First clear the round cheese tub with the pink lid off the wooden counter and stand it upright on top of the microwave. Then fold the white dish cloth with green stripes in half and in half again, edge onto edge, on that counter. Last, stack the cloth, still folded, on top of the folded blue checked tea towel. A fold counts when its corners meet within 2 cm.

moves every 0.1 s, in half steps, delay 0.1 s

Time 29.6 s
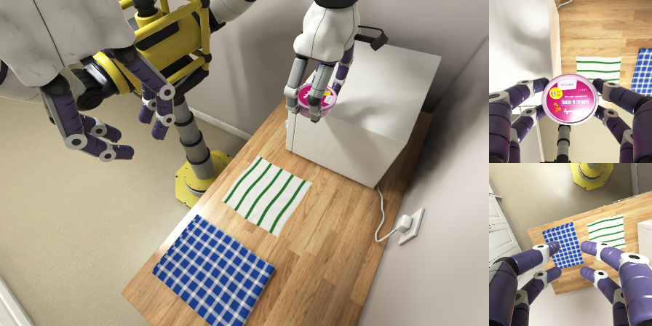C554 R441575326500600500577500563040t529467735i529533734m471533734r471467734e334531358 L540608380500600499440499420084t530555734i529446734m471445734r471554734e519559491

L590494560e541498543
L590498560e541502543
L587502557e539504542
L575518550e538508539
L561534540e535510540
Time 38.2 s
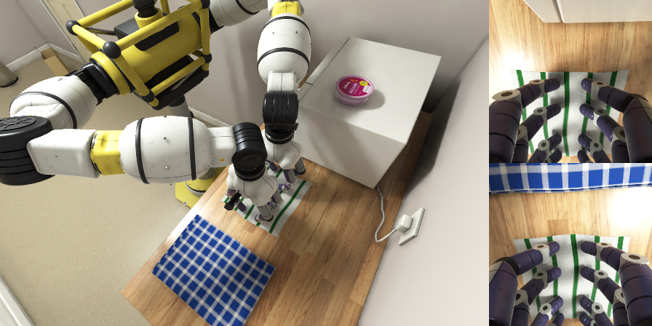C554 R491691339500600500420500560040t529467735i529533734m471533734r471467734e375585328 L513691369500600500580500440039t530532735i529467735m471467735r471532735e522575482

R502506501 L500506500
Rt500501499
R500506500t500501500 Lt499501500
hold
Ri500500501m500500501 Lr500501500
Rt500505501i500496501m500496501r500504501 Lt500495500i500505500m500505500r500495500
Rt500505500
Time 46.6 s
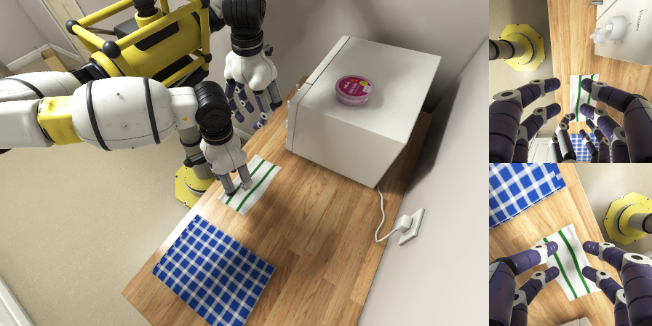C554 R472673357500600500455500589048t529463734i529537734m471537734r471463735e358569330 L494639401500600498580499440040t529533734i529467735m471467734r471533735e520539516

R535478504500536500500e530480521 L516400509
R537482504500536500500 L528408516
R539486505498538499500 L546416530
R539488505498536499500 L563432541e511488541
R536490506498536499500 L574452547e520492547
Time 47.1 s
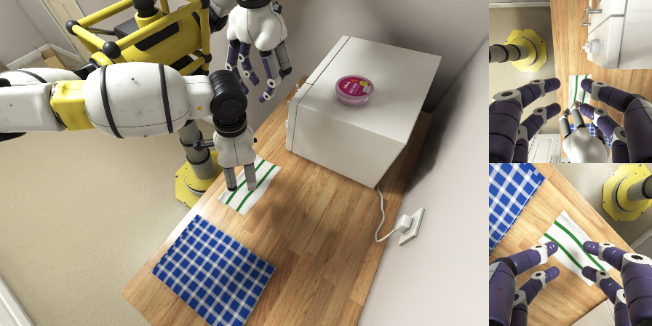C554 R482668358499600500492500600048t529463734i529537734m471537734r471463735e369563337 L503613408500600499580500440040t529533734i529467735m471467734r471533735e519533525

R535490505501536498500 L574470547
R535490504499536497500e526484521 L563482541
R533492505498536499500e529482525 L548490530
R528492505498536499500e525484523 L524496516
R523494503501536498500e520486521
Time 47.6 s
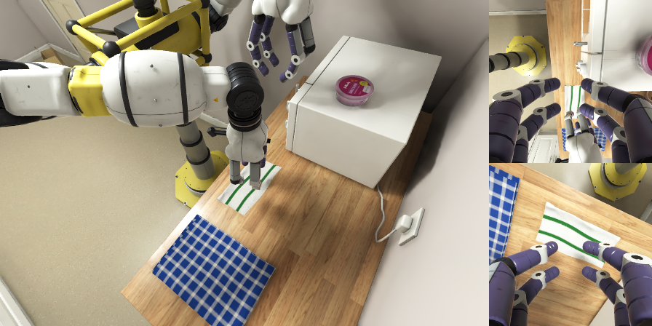C554 R491665360499600500524500597048t529463734i529537734m471537734r471463735e375560342 L517608417499600499580500440040t529533734i529467735m471467734r471533735e525533535

R517496500501536498500 L499502497
R517496500498536499500
R518494503498536499500
R516494504500532500500e509512495
R509498499501520498500e503518486
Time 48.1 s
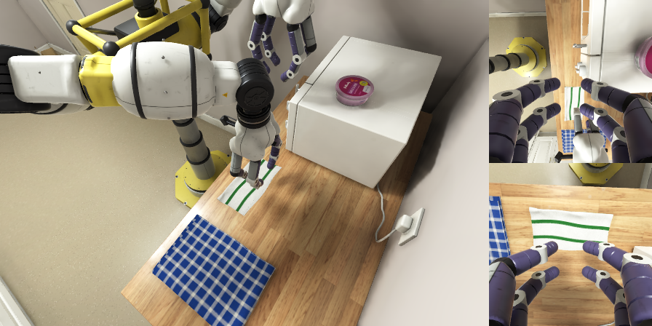C554 R496664361499600500556500583048t529463734i529537734m471537734r471463735e381557347 L518608417500600500580500440040t529533734i529467735m471467734r471533735e524534534

Re497510490
R500502500
hold
hold
R498502499
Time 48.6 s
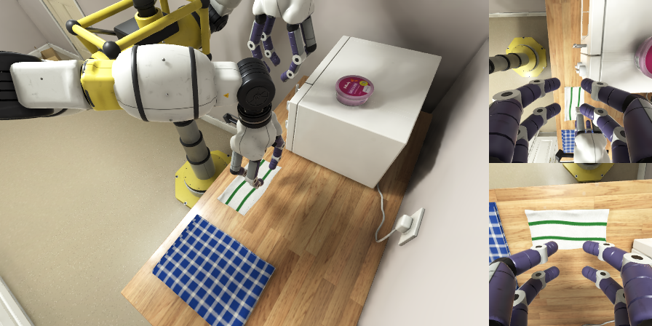C554 R496664360500600500560500580048t529463734i529537734m471537734r471463735e381559345 L518608417500600500580500440040t529533734i529467735m471467734r471533735e524533534

R491516505
R484536513500502500500
R478556517
R473566519500502500500e491508490
R470574520500504500500e493510491
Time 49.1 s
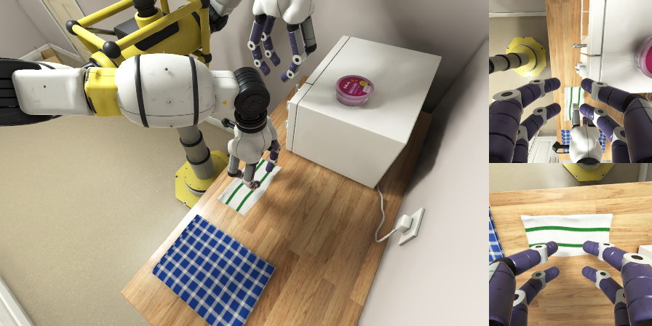C554 R492675364500600500561500579048t529463734i529537734m471537734r471463735e380561343 L518608417500600500580500440040t529533734i529467735m471467734r471533735e525534535

R472574521e496514488
R482566512e503518488
R491552505
R497536503502502501500
R500522500
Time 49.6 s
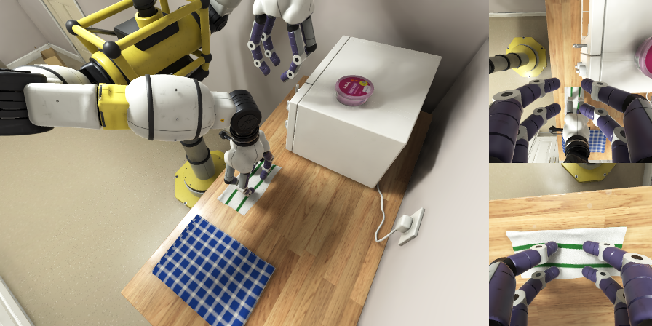C554 R488690367500600500563500578048t529463734i529537734m471537734r471463735e380565341 L518608417500600500580500440040t529533734i529467735m471467734r471533735e525533535

hold
R500506500
Ri500500501
hold
Rt500504500i500496501m500496501r500505500
Ri500495500
Rt500504500i500495500m500496500r500505500
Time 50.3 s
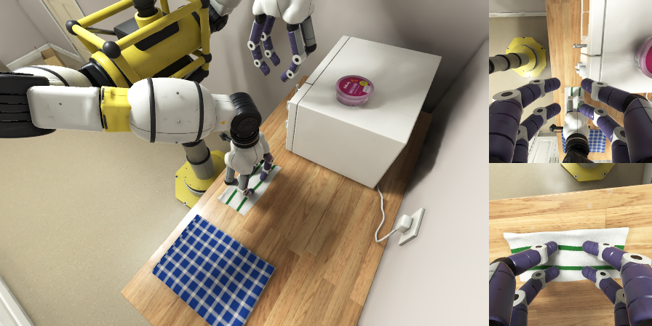C554 R488691367500600500563500577044t529465734i529535735m471535735r471465735e381566340 L517608417500600500580500440040t529533734i529467735m471467734r471533735e525533535

Rt500504500i500495500m500495500r500505500
Rt500504500i500495500m500495500r500505500
Rt500504500i500495500m500495500r500505500
Rt500504500i500495500m500495500r500505500
Rt500504500i500496500m500495500r500504500
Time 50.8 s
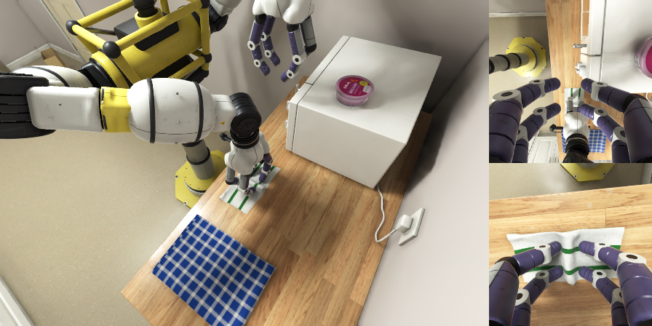C554 R488691367500600500563500577032t529471734i529528734m471529734r471472734e380566340 L517608417500600500580500440040t529533734i529467735m471467734r471533735e525533534

Rt500504500i500496500m500496500r500504500
Rt500504500i500496500m500496500r500504500
Rt500504500i500496500m500496500r500504500
Rt500504500i500496500m500496500r500504500
Rt500504500i500496500m500496500r500504500
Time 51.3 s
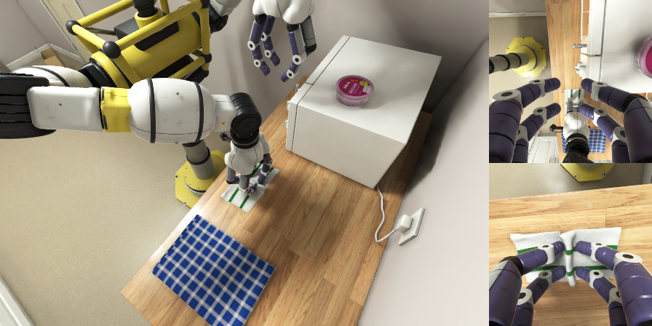C554 R488691367500600500563500577018t529478734i529521734m471522734r471479734e381566340 L517608417500600500580500440040t529533734i529467735m471467734r471533735e525533534

Rt500504501i500496501m500496501r500504501
Rt500504501i500496501m500496501r500504501
Rt500504500i500496500m500496500r500504500
Rt500506500i500495500m500495500r500505500
Rt500506500i500495500m500495500r500505500
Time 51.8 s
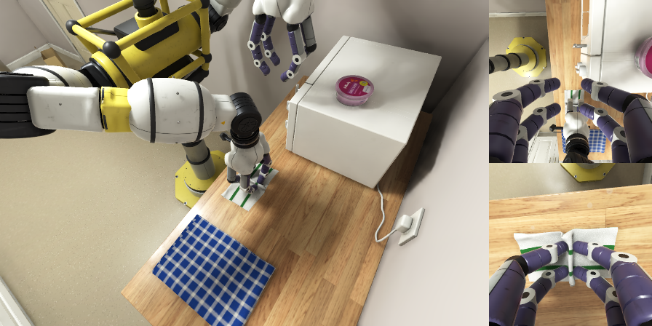C554 R488691367500600500563500577006t529484735i529516735m471516735r471484735e381566340 L517608417500600500580500440040t529533734i529467735m471467734r471533735e525533534

Rt500505500i500495500m500495500r500505500
Rt500501500i500494500m500494500r500506500
Ri500498499m500493499r500507499
Rt500505498i500494497m500494497r500506497
Rt500511496i500486494m500487494r500514494
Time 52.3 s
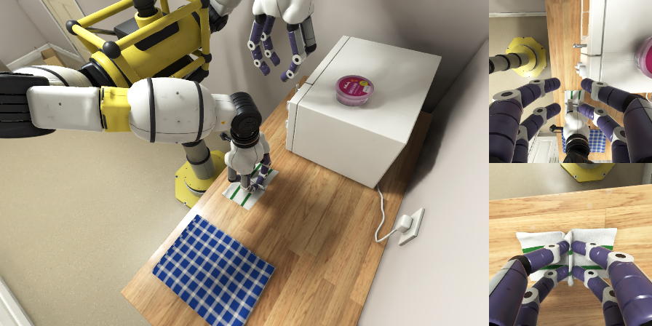C554 R488691367500600500563500577001t529487735i529514735m471513736r471487736e381566340 L517608417500600500580500440040t529533734i529467735m471467734r471533735e525533534

Rt500516494i500479491m500479490r500521490
Rt500516493i500476490m500477490r500523490
Rt500516493
R499504502
R499494502
R500480500
R500458500e490480509
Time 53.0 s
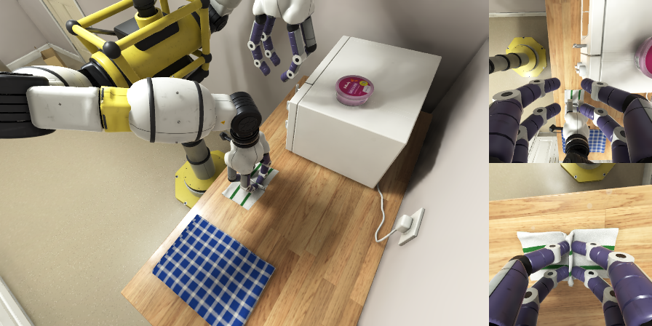C554 R488689367500600500563500577000t529488735i529514735m471513735r471487735e380565340 L518608417500600500580500440040t529533734i529467735m471467734r471533735e525534535

R500442500e487474512
R500428500e485472511
R502422501e485472511
R505420504e491472516
R508424512e498474521
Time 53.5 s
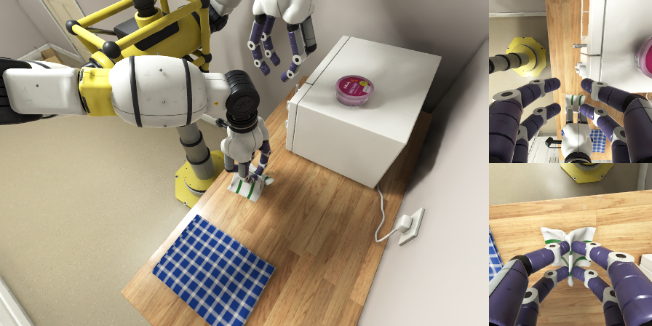C554 R488673367501600500563500577000t529488735i529514735m471513735r471487735e376559342 L517608417500600500580500440040t529533734i529467735m471467734r471533735e525533535

R518436525e514476525
R527454535e525482528
R531472536e533488526
R524486531e528494520
R512496518e515496510
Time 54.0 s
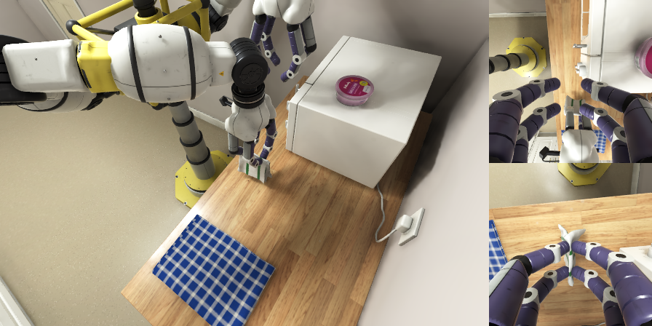C554 R494659374500600500563500577000t529488735i529514735m471513735r471487735e380554349 L518608417500600500580500440040t529533734i529467735m471467734r471533735e524533534

R504500506
hold
hold
hold
R496514494
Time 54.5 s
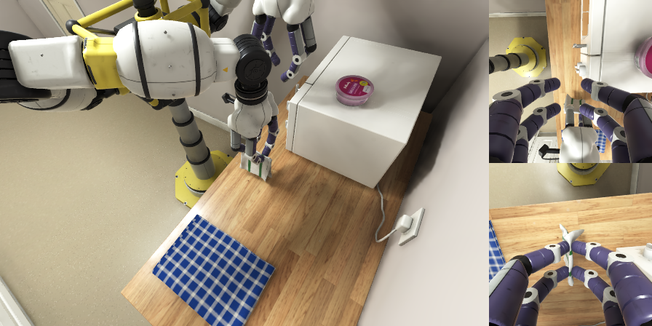C554 R495659376500600500563500577000t529488735i529514735m471513735r471487735e382553350 L518608417500600500580500440040t529533734i529467735m471467734r471533735e525533534

R490530487
R482540475
R475540466e475514477
R466532456e465510475
R460520449e456510471
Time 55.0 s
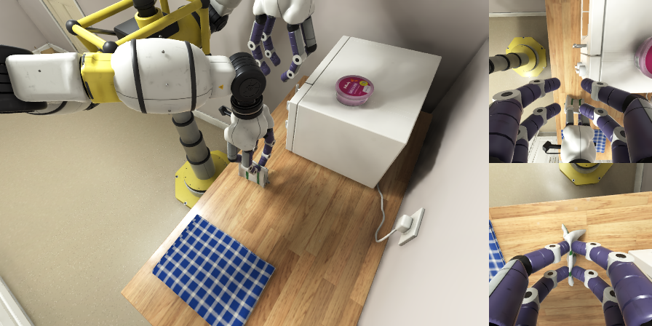C554 R489668369500600500563500578000t529488735i529514735m471513735r471487735e377557345 L518608417500600500580500440040t529533734i529467735m471467734r471533735e525534535

R458514444e452510470
R456514443e453512472
R458518444e457514474
R459524447
R462534450e462540461
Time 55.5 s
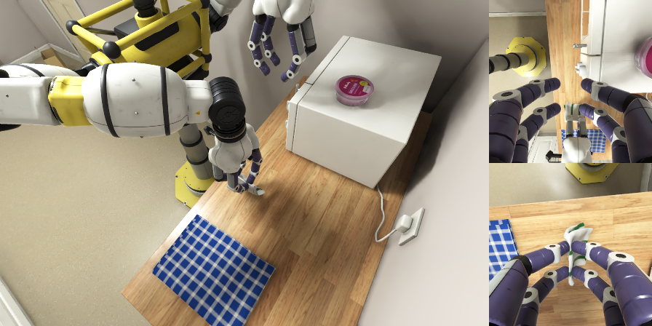C554 R478673354501600500563499578000t529488735i529514735m471513735r471487735e364561336 L518608417500600500580500440040t529533734i529467735m471467734r471533735e525534535

R465540453e465550458
R467546454e470540468
R470546458e474526479
R473542465e479522483
R477534471e482518486
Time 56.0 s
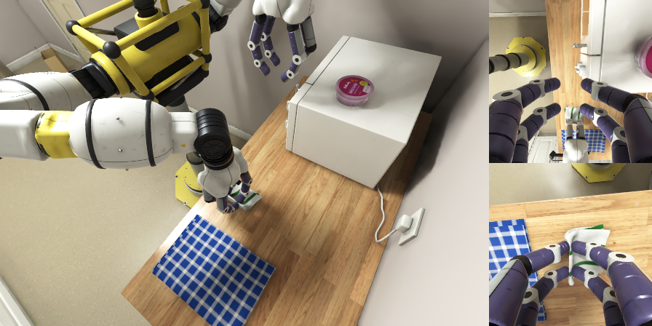C554 R470683343500600501563499577000t529488735i529514735m471513735r471487735e357570329 L517608417500600500580500440040t529533734i529467735m471467734r471533735e525534535

R482526480e486518488
R490516487e490520487
R496508494
R499504497
hold
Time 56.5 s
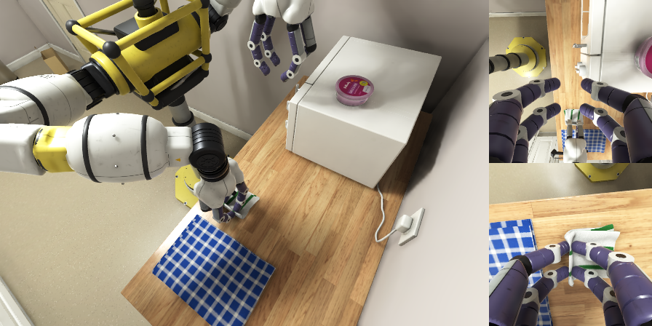C554 R467689339500600500563500577000t529488735i529514735m471513735r471487735e353575326 L518608417500600500580500440040t529533734i529467735m471467734r471533735e525533534

hold
Rt500515493i500477490m500478490r500522490
Rt500508495i500486493m500487493r500513493
Rt500493498i500503497m500504497r500496497
Rt500483499i500515499m500515499r500485499
Rt500482501i500518501m500518501r500482501
hold
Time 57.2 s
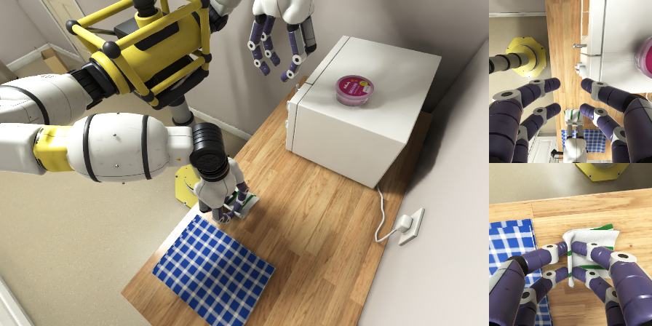C554 R467689339500600500563500577018t529477734i529521733m471521733r471480733e353575326 L518608417500600500580500440040t529533734i529467735m471467734r471533735e525533534

Rt500497501i500505501m500506501r500494501
Rm500501500r500499500
R500496500t500501500
R500480500
R503460499
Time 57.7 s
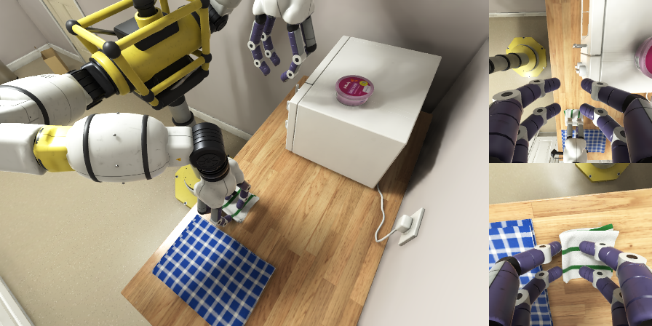C554 R467688339500600500563500577034t529470735i529530735m471530735r471470735e353574326 L518608417500600500580500440040t529533734i529467735m471467734r471533735e525533535

R507440494
R514430486e503476514
R522432477e513476516
R529440471e523484513
R527456472e522490509
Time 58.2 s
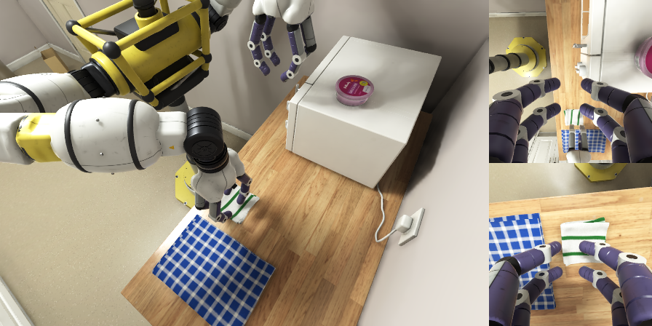C554 R470671335500600500563500577034t529470735i529530735m471530734r471470735e354570329 L517608417500600500580500440040t529533734i529467735m471467734r471533735e524534534

R522472479e519494508
R511486489
hold
hold
hold
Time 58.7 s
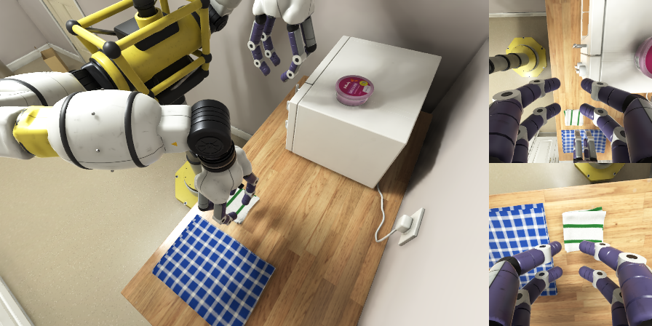C554 R474666331500600501563500577034t529470735i529530735m471530734r471470735e357569330 L518608417500600500580500440040t529533734i529467735m471467734r471533735e524534534

R497516507498498499500
R491534518
R487552527500498500500e492510493
R485560533e492512493
R484566534501498498500e496516490
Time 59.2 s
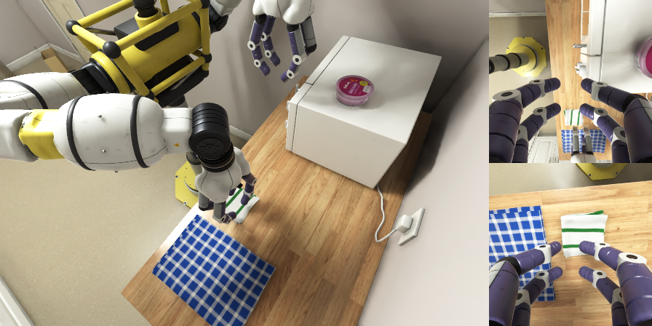C554 R472674336500600499562501578034t529470735i529530735m471530734r471470735e356571328 L518608417500600500580500440040t529533734i529467735m471467734r471533735e525534534

R486568529501496498500e496520488
R490562520e502522490
R494552510e504522491
R498534504e503516493
R498518499502500501500
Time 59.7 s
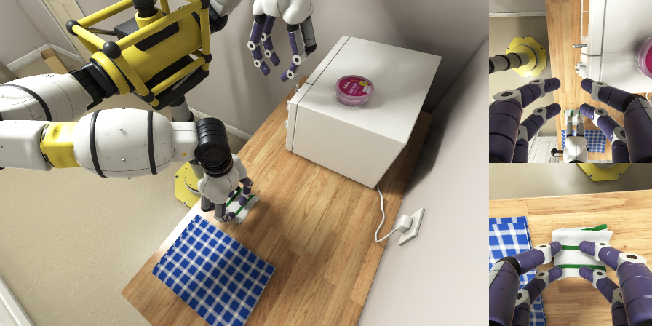C554 R469690341500600499561500579034t529470735i529530735m471530734r471470735e356575326 L518608417500600500580500440040t529533734i529467735m471467734r471533735e525533535

R498510499
hold
hold
hold
Rt500505500i500495500m500496501r500503501
hold
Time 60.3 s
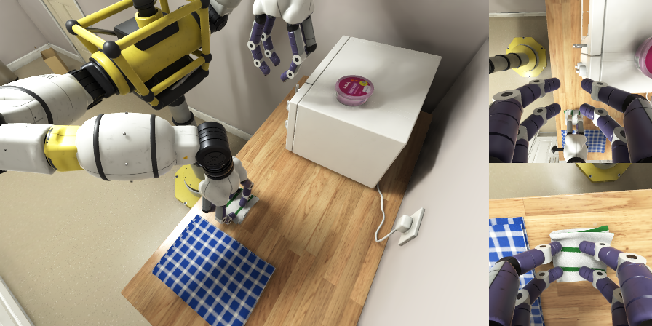C554 R469691341500600500561500579033t529471735i529529735m471530734r471471734e357576326 L517608417500600500580500440040t529533734i529467735m471467734r471533735e525533534

Rt500505500i500495500m500495500r500504501
Rt500505500i500495500m500494500r500505500
Rt500505500i500495500m500494500r500505500
Rt500505500i500495500m500495500r500505500
Rt500505500i500495500m500495500r500505500
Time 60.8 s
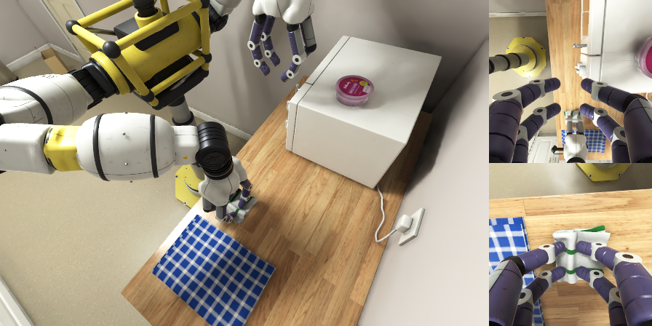C554 R469691341500600500561500579018t529479735i529522735m471523735r471477734e356576326 L517608417500600500580500440040t529533734i529467735m471467734r471533735e525533534

Rt500505500i500495500m500495500r500505500
Rt500505500i500495500m500495500r500505500
Rt500505500i500495500m500495500r500505500
Rt500506500i500495500m500495500r500505500
Rt500501500i500499500m500494500r500505500
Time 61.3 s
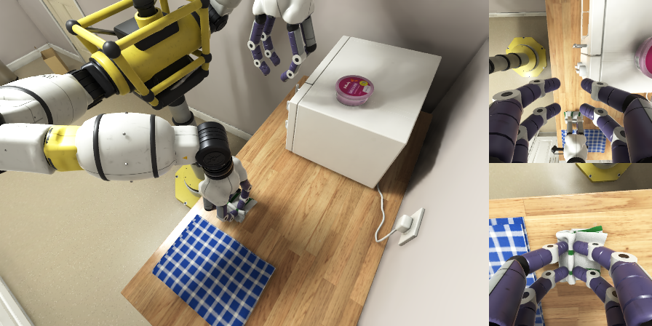C554 R469691341500600500561500579007t529485735i529517735m471516735r471484735e357576326 L517608417500600500580500440040t529533734i529467735m471467734r471533735e525533534

Rt500501499i500499499m500494500r500506500
Rm500494500r500506500
Rt500503499i500497499m500498499r500502499
Rt500508497i500490496m500491495r500510495
Rt500513495i500482493m500483492r500517492
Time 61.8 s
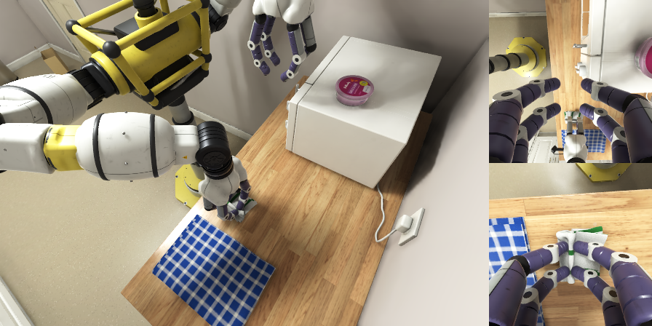C554 R469691341500600500561500579007t529485735i529518735m471513736r471486736e356576326 L517608417500600500580500440040t529533734i529467735m471467734r471533735e525533534

Rt500516493i500477490m500478490r500522490
R500504500t500516493
R500494500
R498480499
R498460499
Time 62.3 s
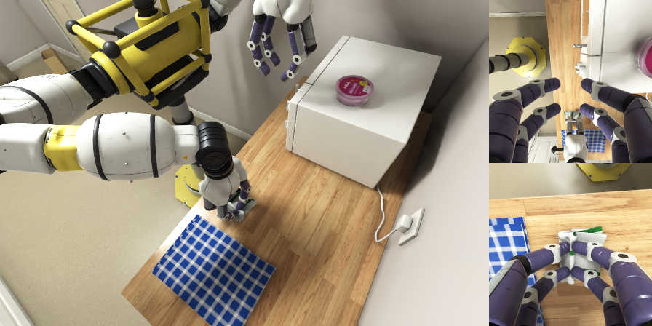C554 R469690341500600500561500579001t529489734i529515734m471512735r471487735e356576326 L518608417500600500580500440040t529533734i529467735m471467734r471533735e525533535

R500442500e491474511
R501428498e491466516
R501420492e490470513
R501424472e490480509
R498438452499498502500e488490504
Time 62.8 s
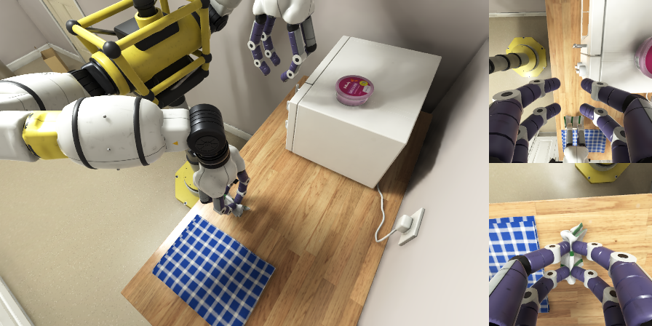C554 R469672340500600500561500579001t529489734i529515734m471512735r471487735e352569329 L518608417500600500580500440040t529533734i529467735m471467734r471533735e525533534

R498464430e493504497
R498486419500498500500e497512492
R497502421500498500500e499516491
R498504430e503514493
R499504444497498501500e504512495
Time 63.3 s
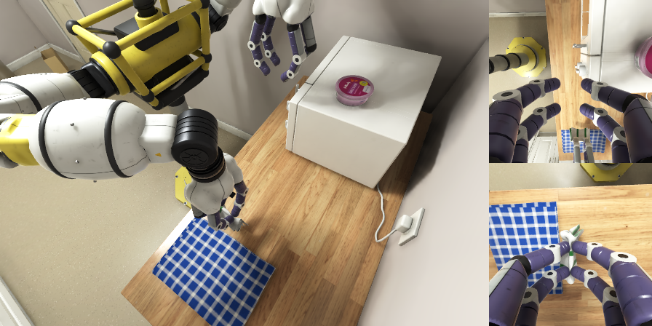C554 R469666321500600501559499581001t529489734i529515734m471512735r471487735e351572327 L518608417500600500580500440040t529533734i529467735m471467734r471533735e524533535

R500502457e503506497
R499502476
hold
hold
R500500500
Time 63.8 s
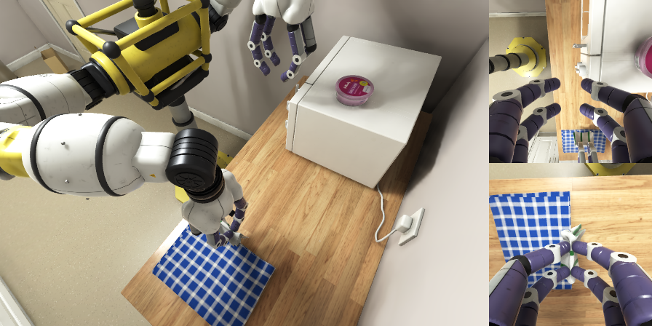C554 R468666314500600501558499581001t529489734i529515734m471512735r471487735e351573326 L517608417500600500580500440040t529533734i529467735m471467734r471533735e525533534

hold
hold
hold
R496512494
R489526485
R481536473
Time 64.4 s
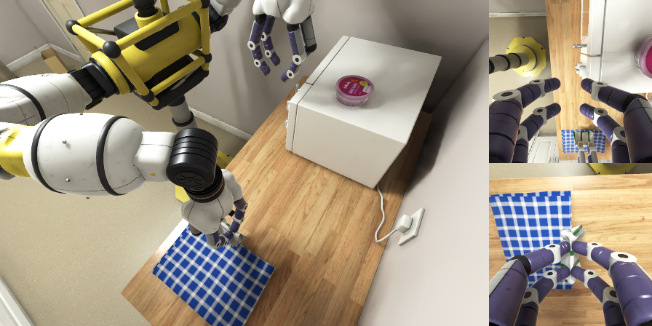C554 R467668312500600500558500581001t529489734i529515734m471512735r471487735e351574325 L518608417500600500580500440040t529533734i529467735m471467734r471533735e525533535

R474536463
R468530457e472516489
R462524450e470514490
R463520448e470516490
R463522448e470518490
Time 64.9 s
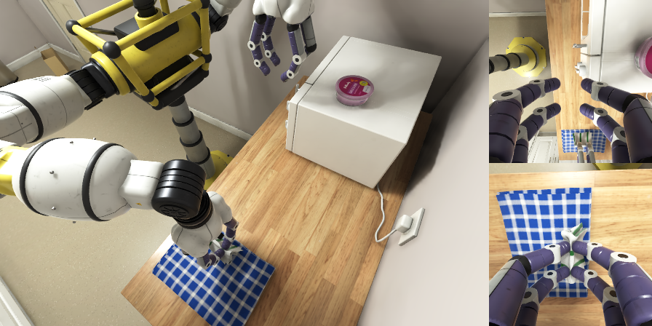C554 R459676300500600500558500581001t529489734i529515734m471512735r471487735e343579322 L518608417500600500580500440040t529533734i529467735m471467734r471533735e525534535

R463524448e471526486
R464528451e470544479
R467534454
R473538461
R489534485
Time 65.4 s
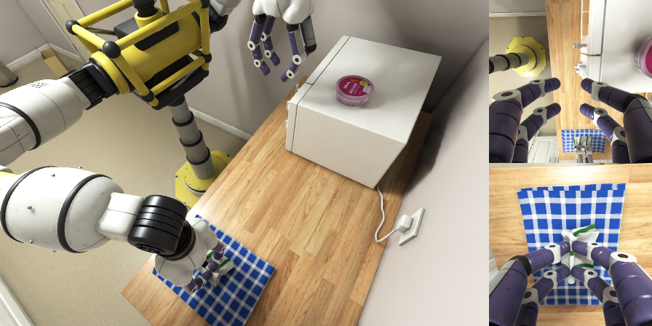C554 R450683289500600501558500581001t529489734i529515734m471512735r471487735e337587318 L517608417500600500580500440040t529533734i529467735m471467734r471533735e525533535

R504530506
R510522513
R507516509
hold
R499506502
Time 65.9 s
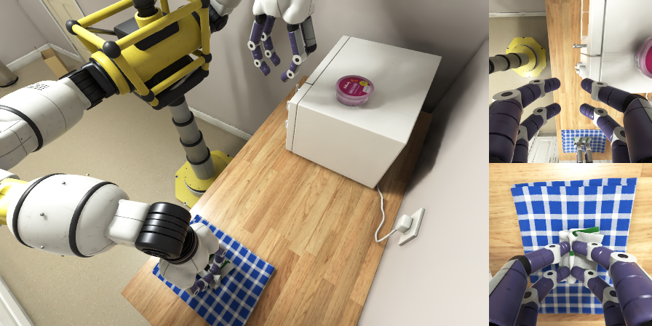C554 R451690289500600500558500581001t529489734i529515734m471512735r471487735e337591317 L517608417500600500580500440040t529533734i529467735m471467734r471533735e525533534

hold
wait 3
R499502497
R497502497t500508496i500485494m500485493r500515493
R496504494t500499499i500495498m500497497r500504497
R494504493t500493500i500503500m500506499r500495499
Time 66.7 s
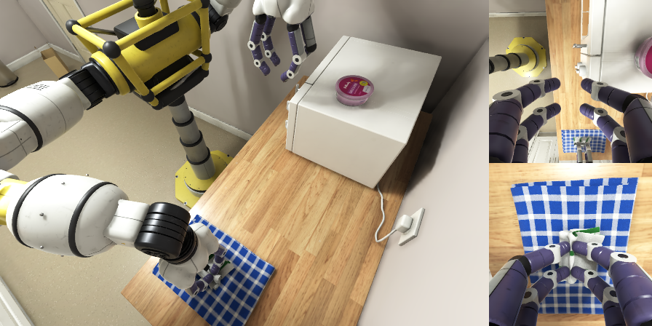C554 R450690289500600500558500581001t529489734i529515734m471512735r471487735e336591317 L518608417500600500580500440040t529533734i529467735m471467734r471533735e525533534

R494504493t500490501i500506500m500509500r500492500
R496502494t500490502i500508501m500510502r500491501
R498502495t500489502i500507501m500510502r500491501
R498500495t500493500i500507500m500508500r500492500
R496500494t500497499i500507500m500507500r500493500
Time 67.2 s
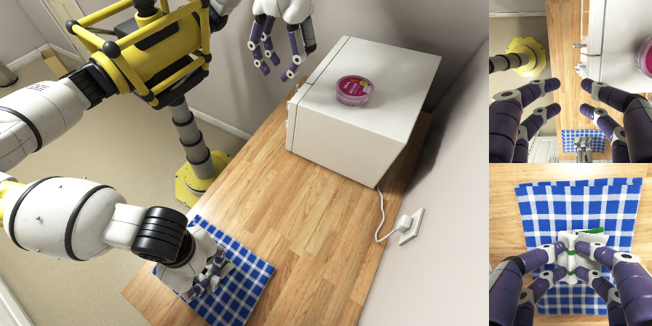C554 R449690287500600500558500581022t529475735i529522735m471523735r471477734e336591317 L518608417500600500580500440040t529533734i529467735m471467734r471533735e525533534

R496500494t500497499i500509500m500508500r500492500
R496502494t500498500i500505500m500505500r500495500e499494502
R496502494t500495500i500505500m500506500r500496500
R495500496t500497500
R495500496i500503500
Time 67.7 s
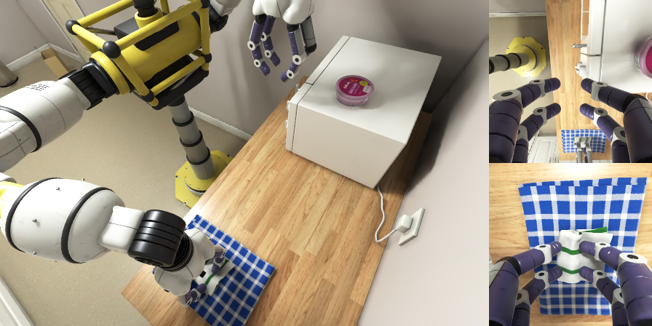C554 R448690285500600500558500581036t529469734i529531734m471532734r471469734e335591317 L518608417500600500580500440040t529533734i529467735m471467734r471533735e525533535

R497500497
R499496497
R500480500i500501500
R500458500i500500501m500499500
R503434499i500499500m500498500e503474510
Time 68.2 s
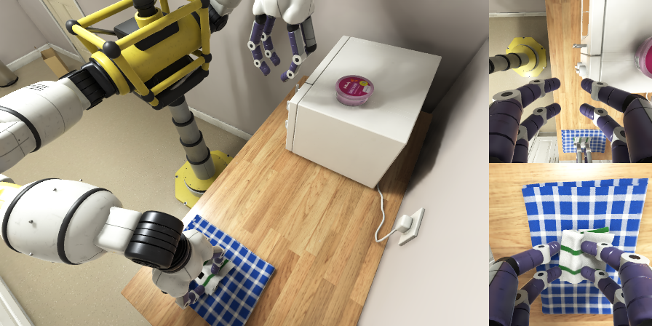C554 R448689285500600500558500581039t529468734i529533734m471534734r471468734e335591317 L518608417500600500580500440040t529533734i529467735m471467734r471533735e525533535

R505416498t500493500i500505500m500505500r500493500e508466512
R509408495t500481500i500517500m500518500r500481500e516464513
R512408492t500470500i500529500m500529500r500471500e523466513
R513414490t500467500i500534500m500534500r500466500e526468515
R515422491e527472513
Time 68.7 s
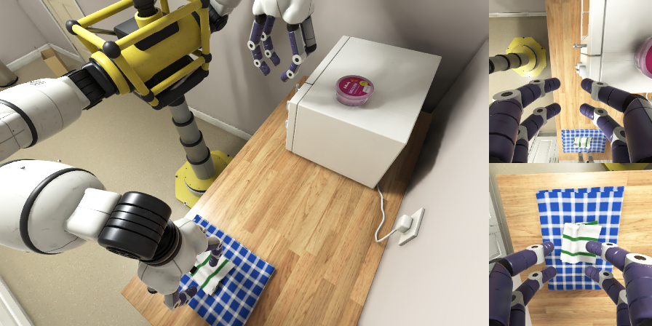C554 R449664283501600500559500581084t529444735i529554735m471554735r471446735e337581321 L518608417500600500580500440040t529533734i529467735m471467734r471533735e525533534

R512440492e523478512
R509458493t500497500e520482510
R503480497
hold
hold
